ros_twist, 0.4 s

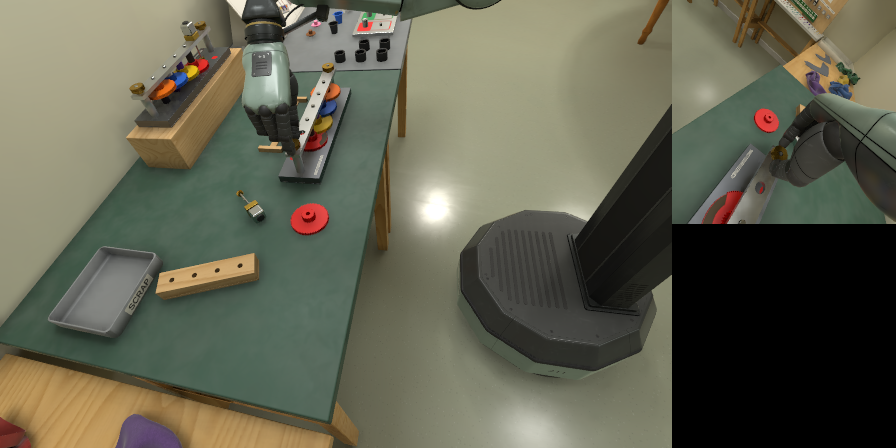R 696 184 919, 0 0 -100, -9 100 0, 13, tips 20 34 149, 21 78 151, 8 54 77, -13 50 68. Base. Camera 450 665 1310, 24 -58 -78, -97 -20 -15

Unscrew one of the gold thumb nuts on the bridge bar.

twist: {linear: {x: 0.000, y: 0.000, z: 0.000}, angular: {x: 0.00, y: 0.00, z: 0.00}}
gripper: {position: 0.020}
thumb: {thumb_x: 0.000, thumb_y: -0.013, thumb_z: 0.000}
index: {index_x: -0.003, index_y: 0.020, index_z: -0.002}
middle: {middle_x: 0.000, middle_y: -0.005, middle_z: 0.011}
ring: {ring_x: 0.000, ring_y: -0.001, ring_z: 0.015}
cmd_vel: {linear: {x: 0.000, y: 0.000}, angular: {z: 0.000}}
